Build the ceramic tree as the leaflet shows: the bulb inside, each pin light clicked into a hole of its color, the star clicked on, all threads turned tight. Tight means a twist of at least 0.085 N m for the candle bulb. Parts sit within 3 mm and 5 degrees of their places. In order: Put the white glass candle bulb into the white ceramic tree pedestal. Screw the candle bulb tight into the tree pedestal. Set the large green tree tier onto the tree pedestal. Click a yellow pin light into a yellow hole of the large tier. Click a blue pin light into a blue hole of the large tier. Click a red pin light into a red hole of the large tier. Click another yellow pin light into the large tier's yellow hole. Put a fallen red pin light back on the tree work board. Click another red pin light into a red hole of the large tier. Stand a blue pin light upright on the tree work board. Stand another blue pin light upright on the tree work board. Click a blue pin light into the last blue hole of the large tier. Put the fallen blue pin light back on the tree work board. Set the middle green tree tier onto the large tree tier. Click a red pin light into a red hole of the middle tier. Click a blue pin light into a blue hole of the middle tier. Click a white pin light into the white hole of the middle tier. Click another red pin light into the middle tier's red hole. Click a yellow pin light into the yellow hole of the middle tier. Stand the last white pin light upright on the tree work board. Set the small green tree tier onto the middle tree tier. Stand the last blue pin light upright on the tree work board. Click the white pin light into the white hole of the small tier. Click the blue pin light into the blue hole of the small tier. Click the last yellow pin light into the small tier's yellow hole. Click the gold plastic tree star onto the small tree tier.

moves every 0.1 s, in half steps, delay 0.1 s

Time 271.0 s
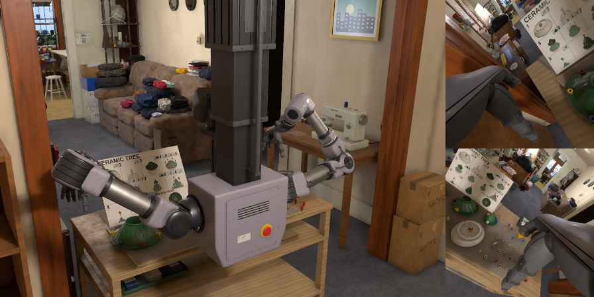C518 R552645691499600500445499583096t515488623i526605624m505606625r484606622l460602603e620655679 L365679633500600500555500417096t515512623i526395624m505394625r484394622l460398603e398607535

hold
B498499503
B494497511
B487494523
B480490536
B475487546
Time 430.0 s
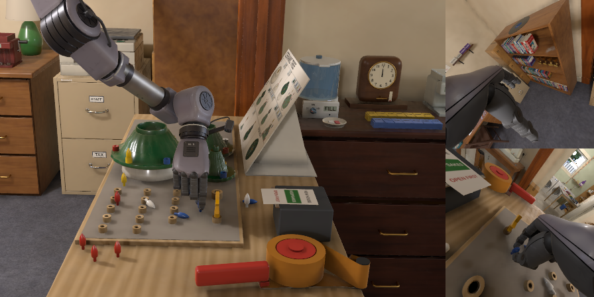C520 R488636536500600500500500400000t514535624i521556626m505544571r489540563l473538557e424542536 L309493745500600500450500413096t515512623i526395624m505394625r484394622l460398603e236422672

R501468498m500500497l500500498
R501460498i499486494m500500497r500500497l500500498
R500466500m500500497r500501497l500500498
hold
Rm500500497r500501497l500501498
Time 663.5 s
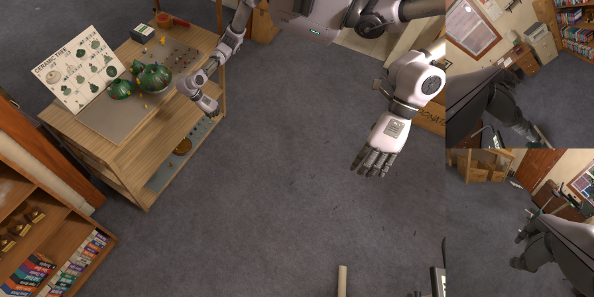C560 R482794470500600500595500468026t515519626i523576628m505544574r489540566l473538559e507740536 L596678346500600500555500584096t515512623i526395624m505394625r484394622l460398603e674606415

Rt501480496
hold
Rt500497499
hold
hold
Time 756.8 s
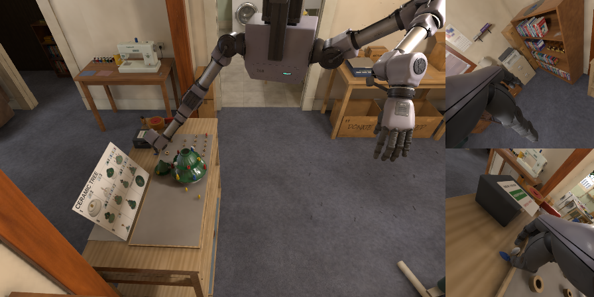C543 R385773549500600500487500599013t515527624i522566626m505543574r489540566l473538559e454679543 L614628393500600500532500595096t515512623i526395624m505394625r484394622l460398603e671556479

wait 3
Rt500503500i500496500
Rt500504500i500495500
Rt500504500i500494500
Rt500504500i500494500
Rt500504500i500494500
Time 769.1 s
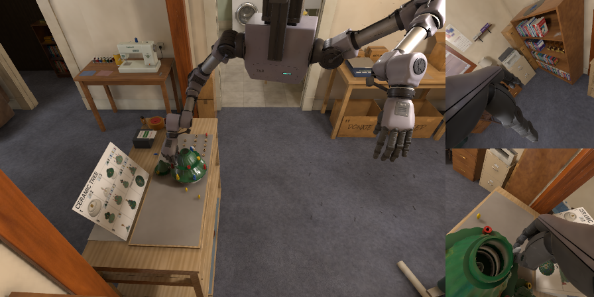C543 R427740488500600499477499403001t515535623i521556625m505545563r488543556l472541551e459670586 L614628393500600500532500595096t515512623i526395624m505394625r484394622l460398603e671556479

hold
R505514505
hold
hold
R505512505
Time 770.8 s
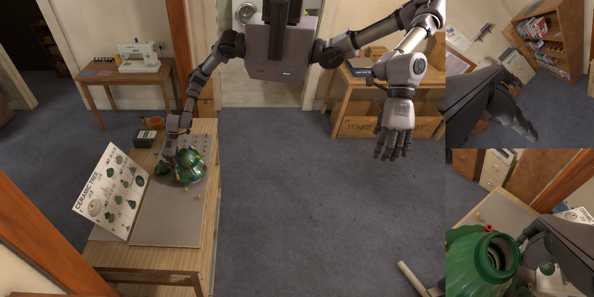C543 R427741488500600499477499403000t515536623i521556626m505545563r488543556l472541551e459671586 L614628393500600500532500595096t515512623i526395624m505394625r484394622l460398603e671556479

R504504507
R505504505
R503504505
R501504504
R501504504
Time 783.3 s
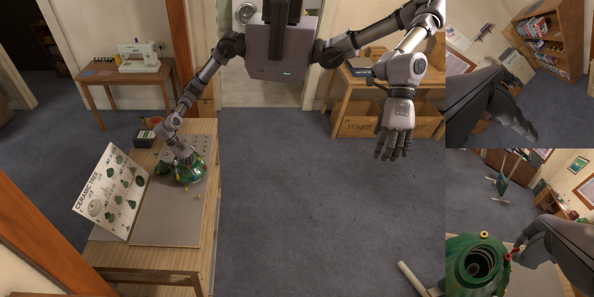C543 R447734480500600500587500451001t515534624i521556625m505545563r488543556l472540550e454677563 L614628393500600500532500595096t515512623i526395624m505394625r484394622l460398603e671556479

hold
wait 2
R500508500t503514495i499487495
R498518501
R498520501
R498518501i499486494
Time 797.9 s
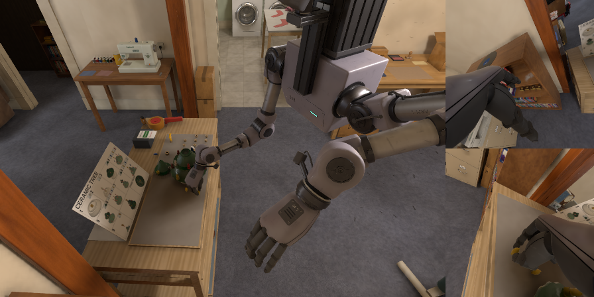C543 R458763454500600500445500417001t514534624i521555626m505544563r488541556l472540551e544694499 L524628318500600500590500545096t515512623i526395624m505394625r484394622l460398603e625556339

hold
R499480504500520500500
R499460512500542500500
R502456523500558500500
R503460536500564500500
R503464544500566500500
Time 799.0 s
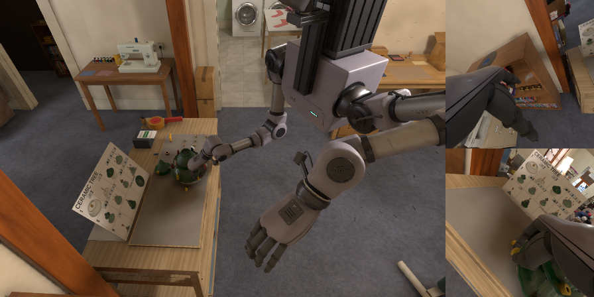C543 R458747470501600498400501491001t514534624i521555626m505545563r488543556l472540551e560695498 L524628318500600500590500545096t515512623i526395624m505394625r484394622l460398603e625556339

R502474548502566501500
R502474548502568499500
R500472546501566498500
R500472548500566500500
R502474548500566500500t504510497
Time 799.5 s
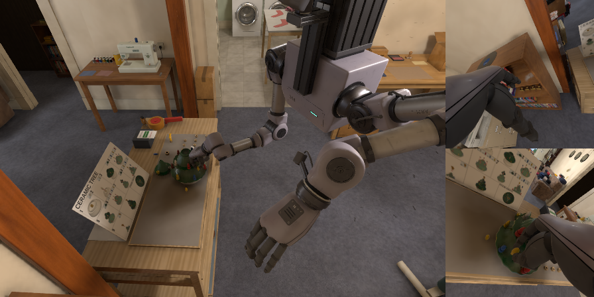C543 R459740482500600497412501548001t514534624i521555626m505545563r488543556l472540551e558695496 L524628318500600500590500545096t515512623i526395624m505394625r484394622l460398603e625556339

R504474549501568498500
R503474551501566498500
R502474548502564499500
R501484544502556499500
R501492535501544498500
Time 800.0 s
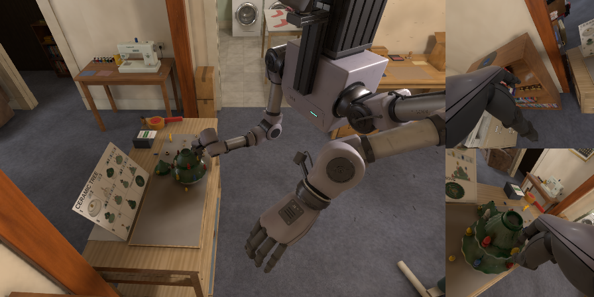C543 R459734494498600497453502588002t515534624i521555626m505545563r488543556l472540551e549695498 L524628318500600500590500545096t515512623i526395624m505394625r484394622l460398603e625556339

R500500525501526498500
R499500510
hold
hold
hold
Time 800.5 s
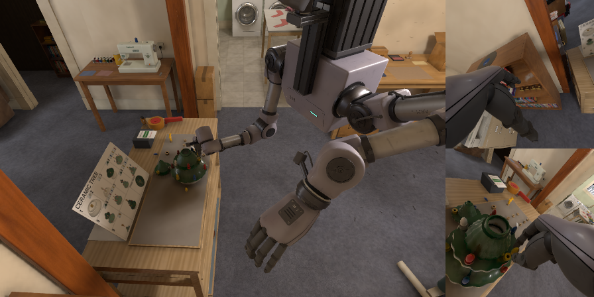C543 R459733499498600498468502595002t515534624i521555626m505545563r488543556l472540551e546695499 L524628318500600500590500545096t515512623i526395624m505394625r484394622l460398603e625556339

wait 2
R501510496t503514496i499487495
R500518494t503515495i499486494
R499520496
R499518498i499485494
R500516500
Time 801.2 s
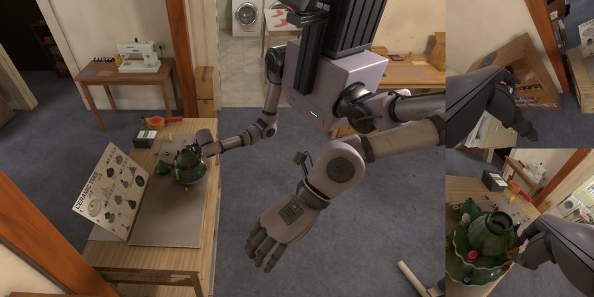C543 R459737498498600498467502595001t514534624i521555626m505545563r488543556l472540551e547695498 L524628318500600500590500545096t515512623i526395624m505394625r484394622l460398603e625556339

R500512500
hold
hold
hold
R502506501
hold
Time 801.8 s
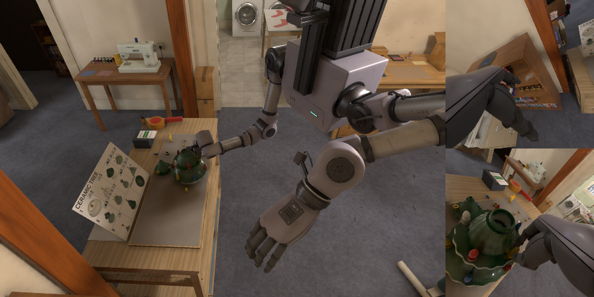C543 R459738498498600498468502595000t514535624i521556626m505545563r488543556l472540551e547695498 L523628318500600500590500545096t515512623i526395624m505394625r484394622l460398603e625556339

R502508501
R501508498
R502510501
R502510501
R502512501
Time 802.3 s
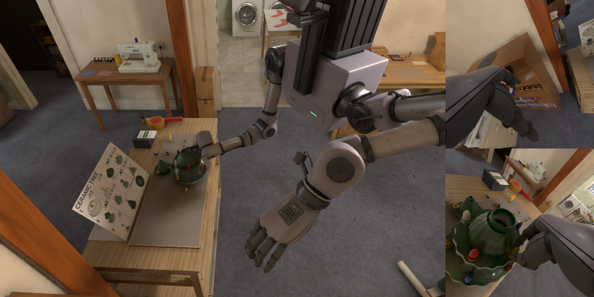C543 R459739498498600498468502595000t514535624i521555626m505545563r488543556l472540551e547695499 L523628318500600500590500545096t515512623i526395624m505394625r484394622l460398603e625556339

R500510500
R500510500
R502510499
R502510499
hold
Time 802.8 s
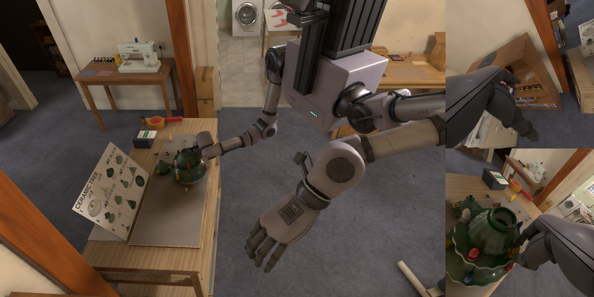C543 R459740498498600498468501595001t514534624i521555626m505545563r488543556l472540551e547695498 L523628318500600500590500545096t515512623i526395624m505394625r484394622l460398603e625556339

hold
R500504500
R502500501
R502500501
R502500499
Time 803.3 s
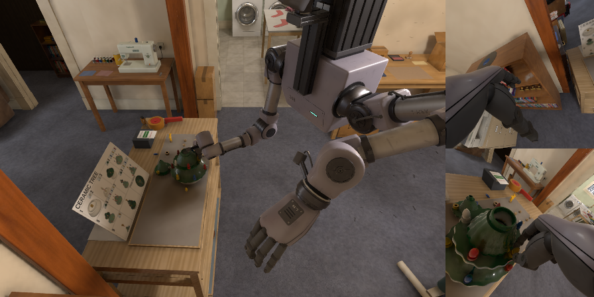C543 R459740498498600498468502595001t514534624i521555626m505545563r488543556l472540551e547695499 L523628318500600500590500545096t515512623i526395624m505394625r484394622l460398603e625556339

hold
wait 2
Rt502507498i499492497
Rt500501500i500500501
Rt500499500i500501500
hold
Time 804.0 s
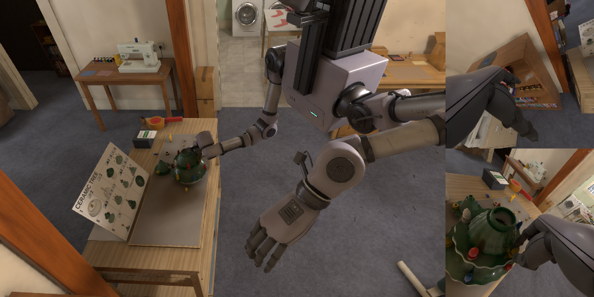C543 R459740497498600498467502595002t514534624i521556626m505545563r488543556l472540551e547695498 L524628318500600500590500545096t515512623i526395624m505394625r484394622l460398603e625556339

Rt500499500i500501499
hold
Rt501495500i501505500m500500501
Rt501491500i501510499m500499505r500498505l500499504
Rt501493500i501508499m500498507r500497506l501497505
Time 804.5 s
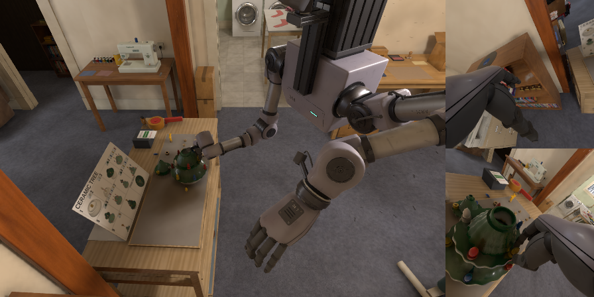C543 R459740497498600498467502595005t514531624i521558626m505545563r488543556l472540551e547695498 L524628318500600500590500545096t515512623i526395624m505394625r484394622l460398603e625556339

Rt501497500m500498508r500498507l501498506
Rt500501500i500501500m500500506r500499506l500499504
Rt500502500m500501504l500500503
R500494500m500501503l500500502
R502484501r500500501
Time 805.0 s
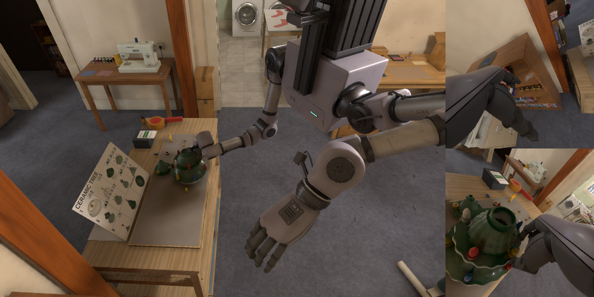C543 R459740498498600498467502595014t515526624i522566625m505543573r489540565l473538558e547695498 L524628318500600500590500545096t515512623i526395624m505394625r484394622l460398603e625556339

R501474502l500500501
R501470502
R499474502
hold
R500496500
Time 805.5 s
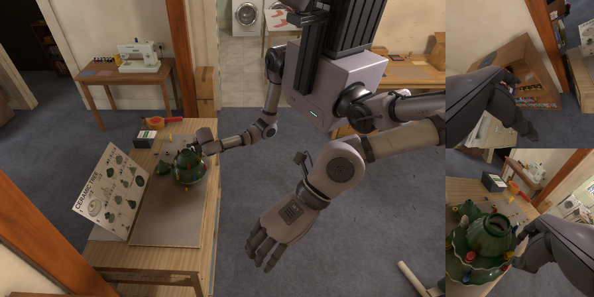C543 R460733498498600498467502595013t515527624i522566625m505544574r489540566l473538559e547695499 L524628318500600500590500545096t515512623i526395624m505394625r484394622l460398603e625556339

hold
hold
R511508522500496500500t500503500i500498500
R522518543500488500500t500504500i499496500
R527528567500480500500
R524532581500476500500t500504500i500496500
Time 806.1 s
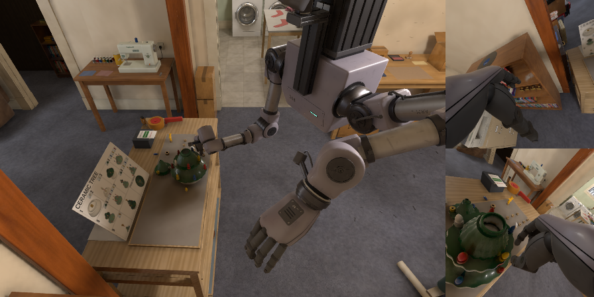C543 R463736504498600498462502593009t515529624i522564625m505544574r489540566l473538559e552695508 L524628318500600500590500545096t515512623i526395624m505394625r484394622l460398603e625556339

R516540602502470499500t500503500i500496500
R508546610502466499500t500503500i500496500
R495550619502464501500t500503500i500496500
R481550619500464500500t500504500i500496500
R462548612500464500500i500496500
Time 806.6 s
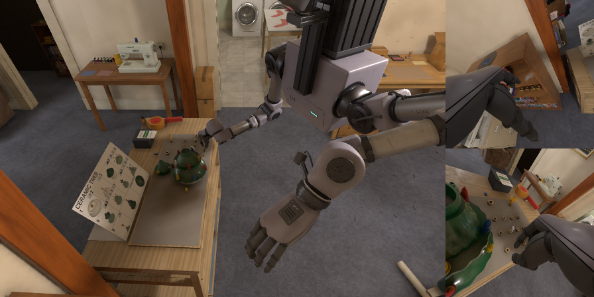C543 R464747531500600499438501578002t515534624i521558625m505544574r489540566l473538559e557687541 L524628318500600500590500545096t515512623i526395624m505394625r484394622l460398603e625556339

R451548605502466501500t500504500i500496500
R451548584502472501500t500504500i500495500
R454548562501476502500t500504500i500495500
R468544535499482502500t500504500
R481540516500488500500t500504500
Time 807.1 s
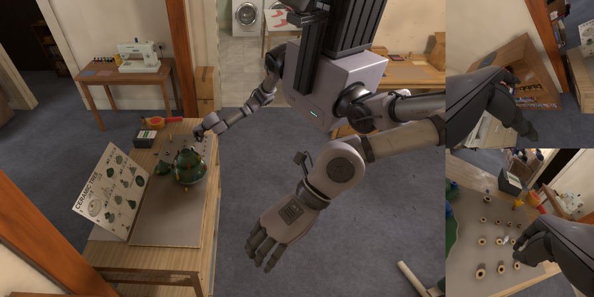C543 R454759552501600500420501560000t515539624i521552626m505544574r489540566l473538559e549681551 L523628318500600500590500545096t515512623i526395624m505394625r484394622l460398603e625556339

R490526506502494501500t501502499i500496498
R496512501t501507497i499490496m500500498r500500498l500500499
R500502500499500502500t502512495i499486494m500500497r500500497l500500497
Rt502515495i499485494m500500497
Rm500500497r500500497
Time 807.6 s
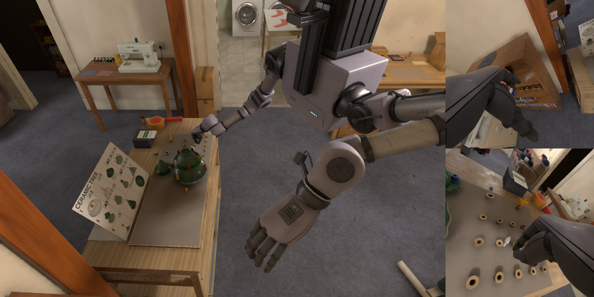C543 R451764554500600500417500556000t514541624i521549625m505544572r489540564l473538558e547682549 L524628318500600500590500545096t515512623i526395624m505394625r484394622l460398603e625556339

Rm500500497r500500497l500500498
Rt503513495m500500497l500500498
Rt503511497i499490496m500500497r500500497l500500498
Rt503510497m500500497r500501497l500501498
Ri499491496m500500497r500501498l500501498
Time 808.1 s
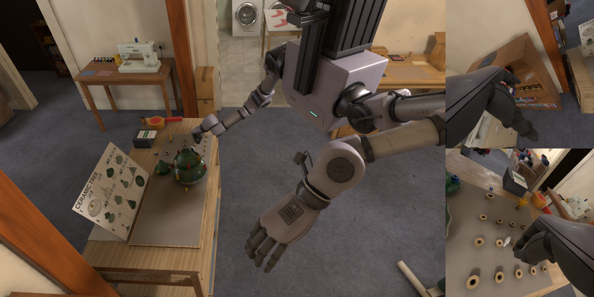C543 R451764554500600500417500556000t513542624i521548625m505544568r489540560l473538555e547682548 L524628318500600500590500545096t515512623i526395624m505394625r484394622l460398603e625556339

Rt503505499i500496499m500500499r500501500l500501499
Rt502502500i500501500m500500502r500500503l500500502
Rt502502500i500502501m500500505r500500505l500499504
Rm500500506r500499505l500499504
Rm500500505r500499504l500499503
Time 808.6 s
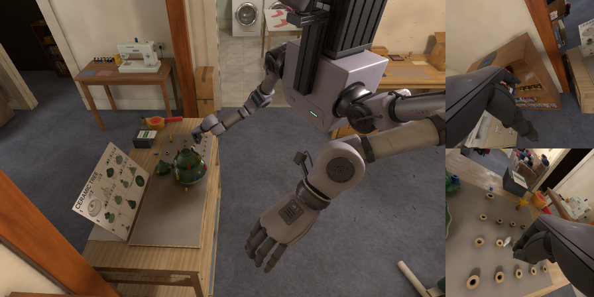C543 R451764554500600500417500556000t514540625i521550626m505544570r489541563l473538557e547682548 L524628318500600500590500545096t515512623i526395624m505394625r484394622l460398603e625556339

Rt502512496i499491496m500500502r500500501l500500501
Rt502514495i499488495m500500497r500501498l500501498
Rt502514495i499487495m500500497r500500497l500500498
Rt504515495i499485494m500500497r500500497l500500498
R500504500t504514495i499486494m500500497r500500497l500500498
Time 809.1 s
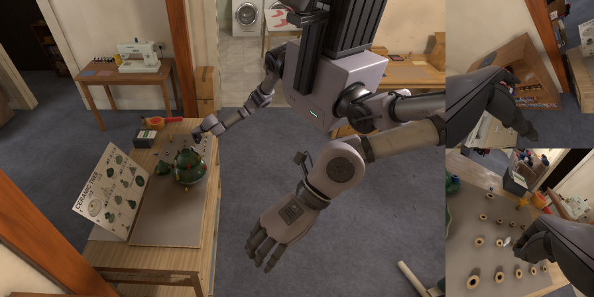C543 R451764554500600500417500556000t513543624i521550625m505544570r489541562l473538556e547682548 L524628318500600500590500545096t515512623i526395624m505394625r484394622l460398603e625556339

R500514500t503504499i500497499m500500497
R501524498t503501500i500502501m500500501r500500501l500501500
R501526498t503501500m500500504r500500503l500500503
R500524500t503505499i500497499m500500505r500500504
R500522500t503509497i500493497m500500502
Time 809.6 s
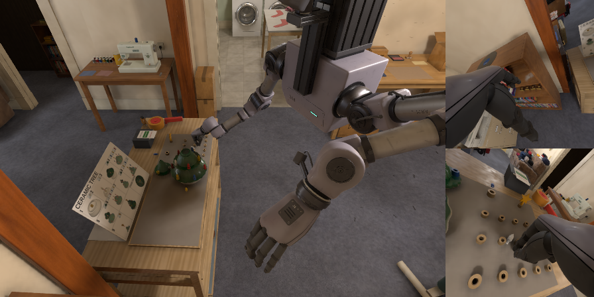C543 R451769554500600500417500556000t513541625i521550626m505544571r489541562l473538557e545684545 L524628318500600500590500545096t515512623i526395624m505394625r484394622l460398603e625556339

R501520498r500500501l500500499
R499514498t503512496i499489496m500500498r500500498
R498510501t504515495i499485494m500500497r500500497l500500498
R498506501t504515495m500500497l500500498
R494502500t503508497i499491496m500500497r500500497l500500498
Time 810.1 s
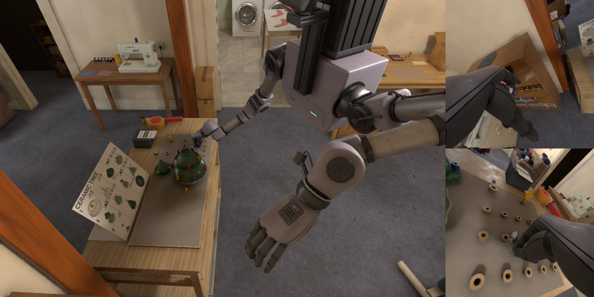C543 R451773554500600500417500556000t512544624i521549625m505544569r489541561l473538556e544685542 L524628318500600500590500545096t515512623i526395624m505394625r484394622l460398603e625556339

R490500499t503500500i500502500m500500499r500500499l500500499
R490500499m500500502r500500502l500500502
R490500499m500500505r500500504l500500504
R492500500m500500505r500500505
R490500499m500500504l500500503
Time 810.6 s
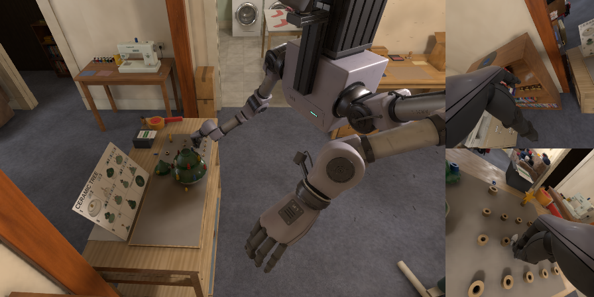C543 R449773554500600500417500556000t512540625i520548625m505543571r489541563l473538557e542686541 L524628318500600500590500545096t515512623i526395624m505394625r484394622l460398603e625556339

R488500499
R488500499r500499501
R489500501
R489500501
R489500501
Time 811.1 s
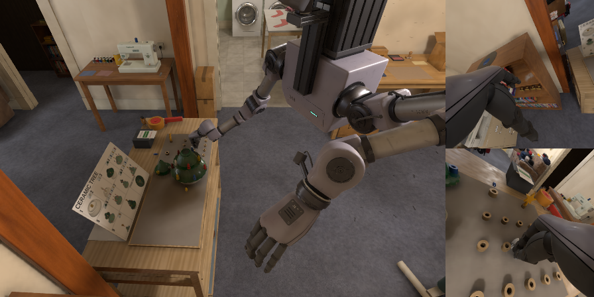C543 R446773554500600500417500556000t512540625i520548625m505543574r489540566l473538559e539686540 L524628318500600500590500545096t515512623i526395624m505394625r484394622l460398603e625556339

R489502501
R489502501m500500501
R487502501
R487502501r500500501
R490502499
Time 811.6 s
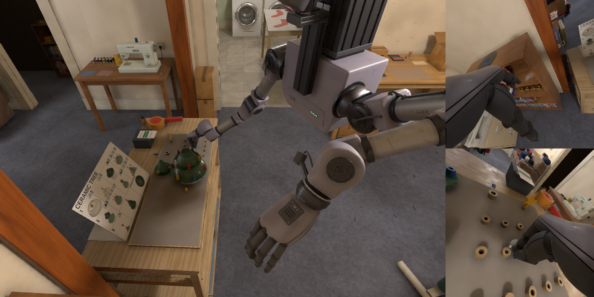C543 R443773555500600500417500556000t512539625i520547625m505543574r489540566l473538559e536686538 L524628318500600500590500545096t515512623i526395624m505394625r484394622l460398603e625556339

R494502500
hold
hold
hold
R504488501
R510476503
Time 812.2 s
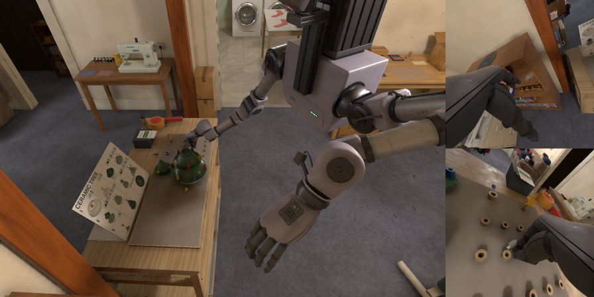C543 R442773555500600500417501556000t512539625i520547625m505543575r489540566l473538559e534686537 L524628318500600500590500545096t515512623i526395624m505394625r484394622l460398603e625556339

R512464507
R510458509
R508454510
R506458510
R504474507
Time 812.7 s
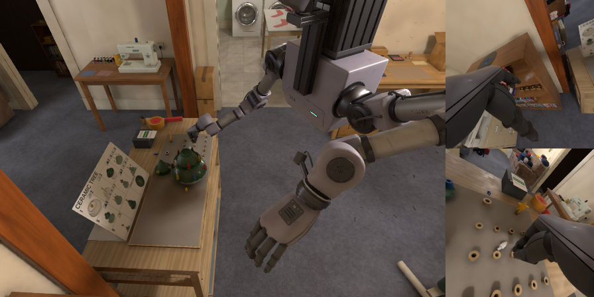C543 R445763557500600500417500556000t513540625i520548625m505543575r489540566l473538559e541683546 L524628318500600500590500545096t515512623i526395624m505394625r484394622l460398603e625556339

hold
hold
hold
hold
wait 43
R494492498500492500500t502503500i500502501
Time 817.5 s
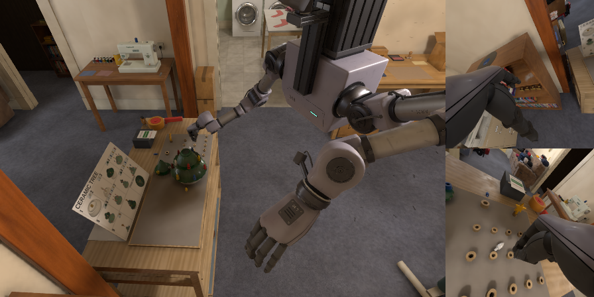C543 R445760557500600500417500556000t513540625i521548625m505543575r489540566l473538559e542681550 L524628318500600500590500545096t515512623i526395624m505394625r484394622l460398603e625556339

R488486497498482501500t502498500i500506502
R484496498494466500500t502492499i501512501
R486514498492454500500t502488499i501514500
R486520498489448501500i501510499
R488520499489448501500
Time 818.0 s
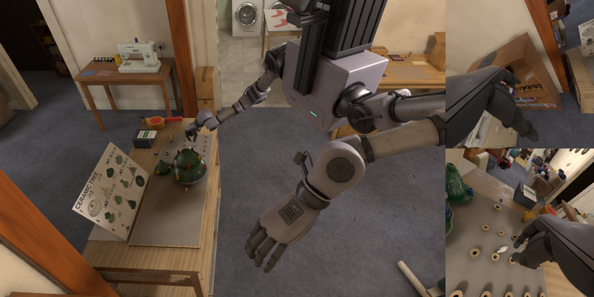C543 R442761556500600496405502532005t515532624i522561626m505543575r489540566l473538559e540679552 L524628318500600500590500545096t515512623i526395624m505394625r484394622l460398603e625556339

R487520501490448499500
R485520500490450497500
R488522499492454498500
R490522497494462498500
R497516497496478499500
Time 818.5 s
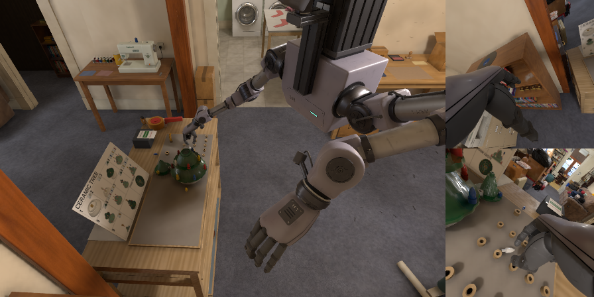C543 R439767556505599489401503489010t515529624i522564626m505543575r489540566l473538559e530675553 L523628318500600500590500545096t515512623i526395624m505394625r484394622l460398603e625556339

hold
hold
hold
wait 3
R494504492
R490510485
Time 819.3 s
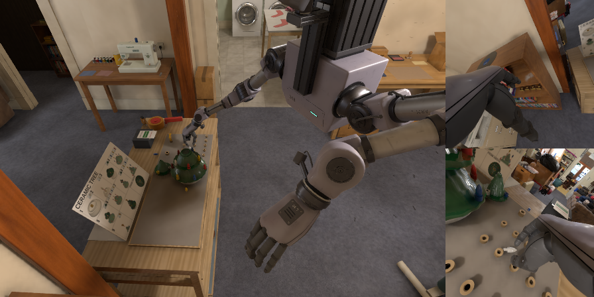C543 R439768556506599488402504482010t515529624i522564626m505543575r489540566l473538559e525674552 L524628318500600500590500545096t515512623i526395624m505394625r484394622l460398603e625556339

R492518485500502500500
R500524494
R501522496
R501516498
hold
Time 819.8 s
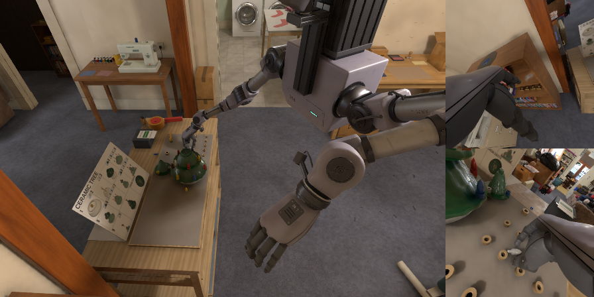C543 R438772553506599488401504483010t515529624i522564626m505543575r489540566l473538559e521676546 L524628318500600500590500545096t515512623i526395624m505394625r484394622l460398603e625556339

R501504498
Ri500501500
hold
Rt500502500i500500501
R502502501t500505500i500497500
Ri500496500
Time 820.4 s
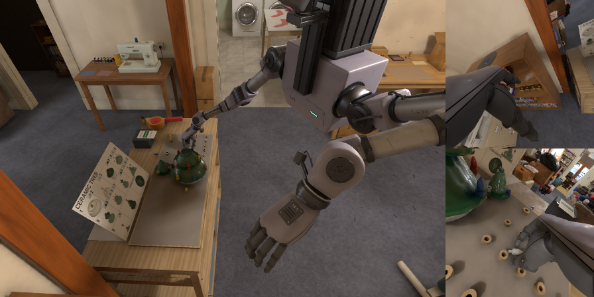C543 R437773553506599488401503483008t515530624i522562626m505543575r489540566l473538559e520676545 L523628318500600500590500545096t515512623i526395624m505394625r484394622l460398603e625556339

Rt500504500i500495500
Rt500504500
Rt500504500i500494500
Rt500504500i499493499
Rt500499500i499492499
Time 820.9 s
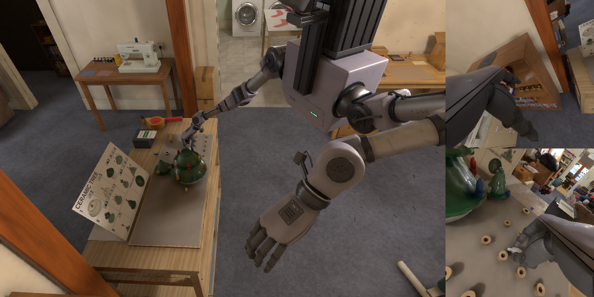C543 R437773553505599488401503483001t515535624i522560627m505543575r489540566l473538559e520676545 L523628318500600500590500545096t515512623i526395624m505394625r484394622l460398603e625556339

Rt500503499i499493498m500500499r500500499
Rt501504498m500500497r500500497l500500498
Rt501508498i500493497
R504498501m500500497r500500497l500500498
R504492501t501506499m500500497r500501498l500500498
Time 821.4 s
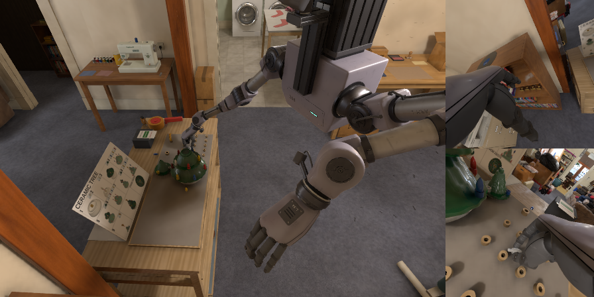C543 R437773553506599488401504483000t515535624i521557626m505543572r489540563l473538557e521676545 L523628318500600500590500545096t515512623i526395624m505394625r484394622l460398603e625556339

R501482502m500500497r500501498
R499476502
R499474502
R499476502
R498484499
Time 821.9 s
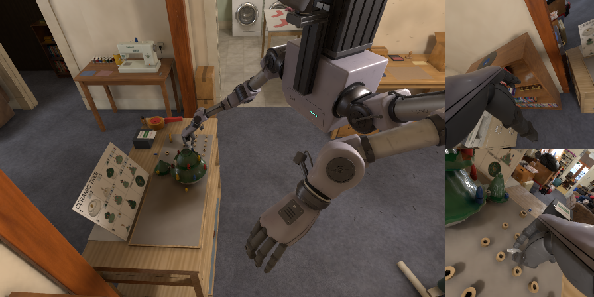C543 R438767554506599488402504483000t514535625i521557626m505543569r489541562l473538556e525675551 L524628318500600500590500545096t515512623i526395624m505394625r484394622l460398603e625556339

R501496498498500499500
hold
R499500502
hold
hold
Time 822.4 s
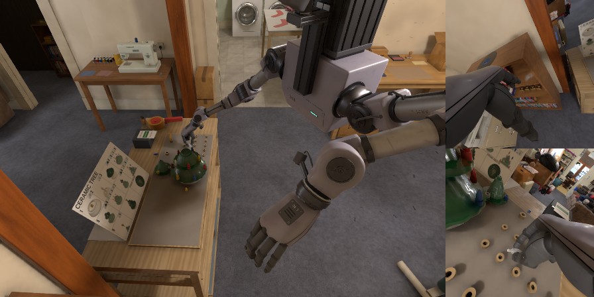C543 R438767554506599487402504483000t514535625i521557626m505543569r489541562l473538556e525675551 L524628318500600500590500545096t515512623i526395624m505394625r484394622l460398603e625556339

R500494500
R501490498503500503500
R502484499511498507500
R507484498516498510500
R514480495523498514500
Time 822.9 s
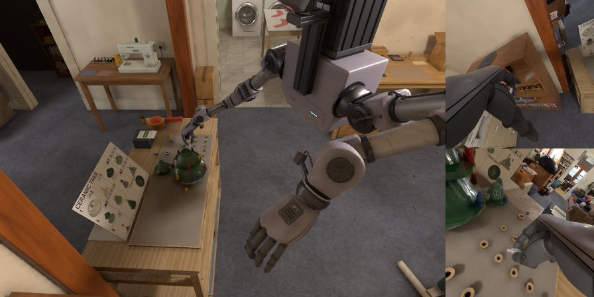C543 R438764554503600492402502482000t514535625i521557626m505543569r489541562l473538556e528675553 L524628318500600500590500545096t515512623i526395624m505394625r484394622l460398603e625556339

R519482491526498517500
R527486484528496520500
R531490485527496522500
R532494488527498522500
R530498487528498520500
